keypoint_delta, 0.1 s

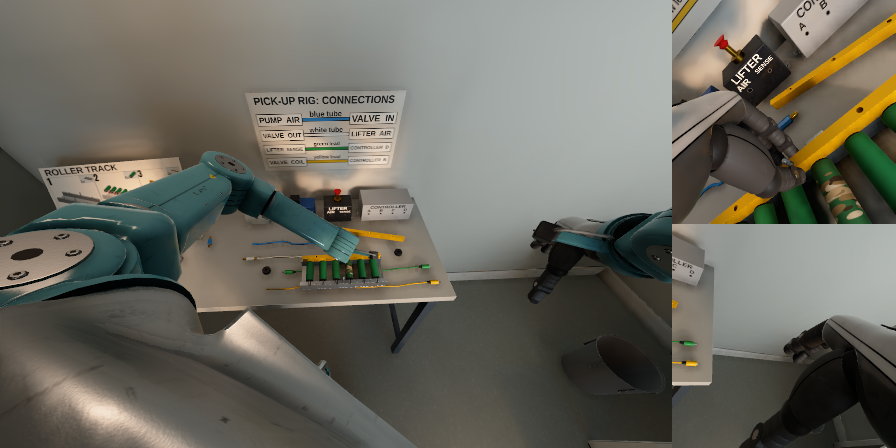R 336 321 199, 0 100 0, 57 0 82, 96, tips 15 -12 123, 21 106 124, 4 106 125. L 18 614 430, 0 100 0, 8 0 -100, 8, tips 15 -35 124, 21 -58 125, 5 -59 125. Base. Head 35 47. Camera 668, 0 73 68, 100 0 0

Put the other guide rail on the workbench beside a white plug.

R500500500 L500496500499501508501501492t501486495i499511496m500505498 B500500500
